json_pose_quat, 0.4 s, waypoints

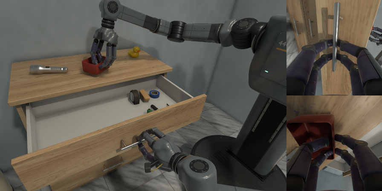R 651 -560 201, 25 7 -97, -56 82 -8, 0, tips 22 -8 175, 22 8 175, -22 8 175, -22 -8 176. L 632 -167 41, 5 -94 -34, 2 -34 94, 0, tips 22 9 175, 22 -4 174, -22 -5 174, -22 7 175. Camera 896 206 539, -46 -70 -54, -86 51 6
{"right": {"position": [0.651, -0.560, 0.201], "rotation": [0.130, -0.296, 0.946, -0.002], "gripper": 0.000, "thumb": [0.022, -0.008, 0.175], "index": [0.022, 0.008, 0.175], "middle": [-0.022, 0.008, 0.175], "ring": [-0.022, -0.008, 0.176]}, "left": {"position": [0.632, -0.167, 0.041], "rotation": [0.573, 0.819, 0.024, 0.016], "gripper": 0.000, "thumb": [0.022, 0.009, 0.175], "index": [0.022, -0.004, 0.174], "middle": [-0.022, -0.005, 0.174], "ring": [-0.022, 0.007, 0.175]}}

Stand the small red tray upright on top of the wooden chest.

{"right": {"position": [0.651, -0.559, 0.185], "rotation": [0.129, -0.297, 0.946, -0.002], "thumb": [0.022, 0.012, 0.164], "index": [0.022, -0.022, 0.158], "middle": [-0.022, -0.023, 0.158], "ring": [-0.022, 0.022, 0.158]}, "left": {"position": [0.634, -0.162, 0.041], "rotation": [0.573, 0.819, 0.027, 0.019], "thumb": [0.022, -0.012, 0.164], "index": [0.022, 0.020, 0.159], "middle": [-0.022, 0.020, 0.159], "ring": [-0.022, -0.022, 0.158]}}
